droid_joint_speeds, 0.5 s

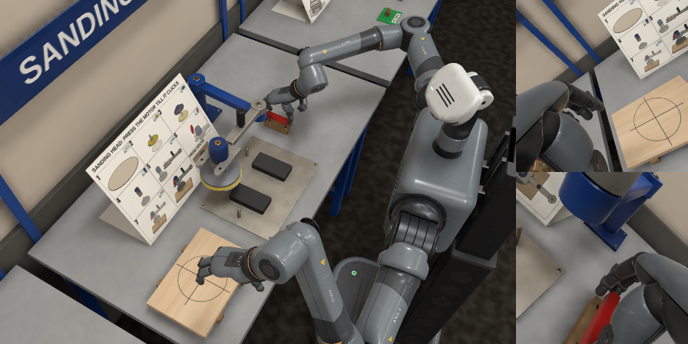R joints 51 83 -54 112 -119 58 -129, 549 -230 906, 0 0 -100, 100 -1 0, 70, tips 17 3 124, 27 83 125, 6 94 124, -16 85 121. L joints 2 65 47 128 79 -109 20, 405 452 1143, 0 0 -100, -100 0 0, 96, tips 17 13 122, 29 -106 123, 6 -107 125, -18 -107 121. Torso joints 605. Base. Camera 193 858 2119, 22 -56 -80, -93 -37 1

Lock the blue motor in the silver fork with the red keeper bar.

[0.27, 0.04, 0.18, -0.01, 0.32, 0.33, -0.13, 0.43, 0.000, 0.000, 0.000, 0.000, 0.000, 0.000, 0.000, 0.000, 0.000, 0.000, 0.000, 0.000, 0.00, 0.00, 0.00, 0.00, 0.00, 0.00, 0.00, 0.00, 0.000, 0.000, 0.000, 0.000, 0.000, 0.000, 0.000, 0.000, 0.000, 0.000, 0.000, 0.000, 0.000, 0.000, 0.000, 0.000]
